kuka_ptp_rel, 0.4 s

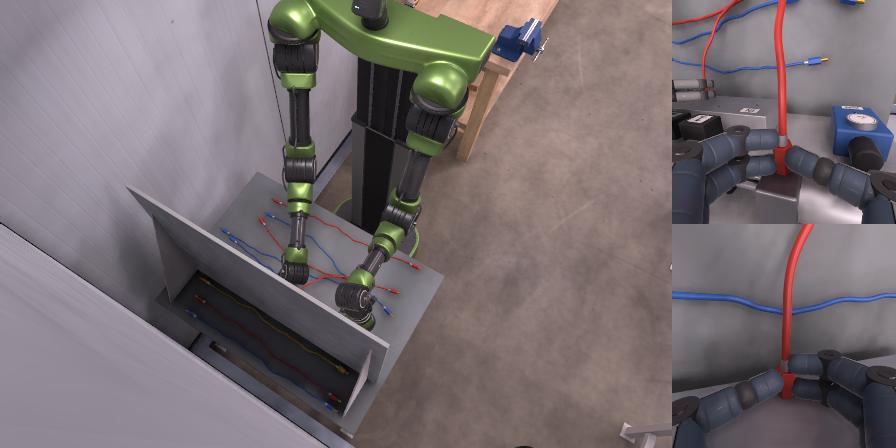R joints -29 26 50 -28 -80 -57, 572 21 901, 15 26 -96, -10 96 24, 4, tips 0 -9 127, 12 11 130, -12 12 132. L joints 4 17 95 -24 -102 -106, 573 268 1086, 7 -27 -96, 11 96 -26, 4, tips 0 9 126, 12 -12 131, -12 -12 132. Torso joints 828. Base. Camera 901 476 2692, -34 -25 -91, -54 84 -3

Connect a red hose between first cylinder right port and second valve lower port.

R: PTP_REL {A1 0.14, A2 0.66, A3 -1.21, A4 -0.04, A5 0.53, A6 0.13}
R: GRIP(0.0)
L: PTP_REL {A1 0.02, A2 0.34, A3 -0.58, A4 0.01, A5 0.21, A6 0.07}
L: GRIP(0.0)
